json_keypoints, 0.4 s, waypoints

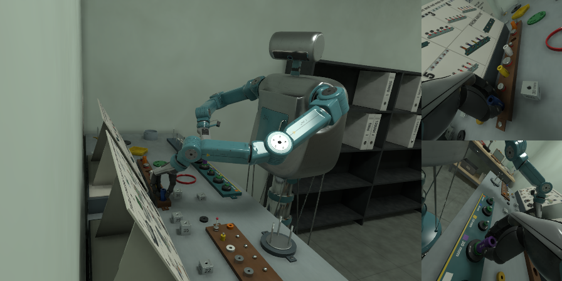R 347 -183 75, 0 1 -100, 26 97 1, 14, tips 15 30 124, 24 61 125, 6 58 125. L 625 106 45, 0 0 -100, -71 71 0, 14, tips 15 -33 124, 24 -63 125, 6 -61 125. Base. Camera 879 1018 514, -40 -88 -26, -91 39 10
{"right": {"points": [346.5, -183.5, 194.9, 342.6, -199.4, 74.8, 351.4, -166.3, 75.0], "thumb": [14.7, 30.0, 123.7], "index": [23.8, 60.9, 125.0], "middle": [5.8, 57.9, 124.9]}, "left": {"points": [624.6, 105.5, 165.1, 612.5, 117.7, 45.1, 636.6, 93.5, 45.1], "thumb": [15.5, -32.8, 124.1], "index": [23.8, -63.1, 125.3], "middle": [5.7, -60.9, 124.9]}, "base": [0.0, 0.0, 0.000]}

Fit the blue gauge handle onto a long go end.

{"right": {"points": [345.9, -183.7, 194.3, 341.4, -201.3, 74.3, 350.9, -165.7, 74.4], "thumb": [14.7, 29.1, 123.7], "index": [23.9, 62.7, 125.2], "middle": [5.9, 59.6, 125.0]}, "left": {"points": [618.7, 102.7, 206.7, 611.7, 110.1, 86.7, 625.8, 95.8, 86.7], "thumb": [16.2, -44.8, 120.6], "index": [23.2, -56.0, 123.2], "middle": [6.4, -56.1, 122.6]}, "base": [0.1, 0.1, 0.000]}
